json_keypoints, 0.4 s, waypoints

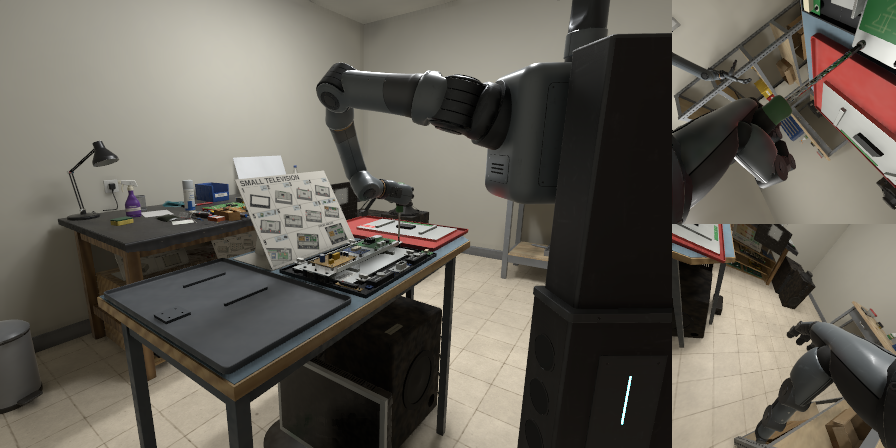R 469 -515 183, 0 0 -100, 98 21 0, 96, tips 17 -26 116, 31 121 114, 6 122 115, -20 122 111. L 605 231 178, 95 -28 -13, 29 94 16, 0, tips 23 -35 94, 25 -44 67, 6 -39 66, -13 -39 61. Base. Camera -684 453 370, 98 2 -22, 1 -100 -1
{"right": {"points": [468.8, -515.0, 303.0, 412.2, -527.0, 182.9, 525.6, -502.6, 183.1], "thumb": [16.5, -26.4, 115.9], "index": [30.7, 120.8, 113.8], "middle": [5.6, 122.3, 115.0], "ring": [-19.5, 121.9, 111.3]}, "left": {"points": [490.7, 264.4, 193.3, 608.0, 240.8, 179.2, 602.1, 221.9, 176.0], "thumb": [22.7, -35.5, 93.8], "index": [24.8, -43.7, 67.1], "middle": [5.6, -39.0, 66.0], "ring": [-13.1, -38.8, 60.7]}, "base": [0.0, 0.0, 0.000]}

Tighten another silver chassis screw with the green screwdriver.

{"right": {"points": [468.7, -514.6, 302.9, 411.9, -526.5, 182.9, 525.4, -502.7, 182.9], "thumb": [16.3, -29.8, 114.1], "index": [30.3, 120.5, 114.4], "middle": [5.6, 122.3, 115.1], "ring": [-20.0, 121.7, 111.3]}, "left": {"points": [496.3, 277.1, 193.7, 600.9, 219.3, 179.2, 589.6, 203.1, 176.0], "thumb": [22.7, -36.1, 93.7], "index": [24.8, -45.1, 63.9], "middle": [5.6, -38.3, 59.5], "ring": [-12.9, -40.8, 60.8]}}
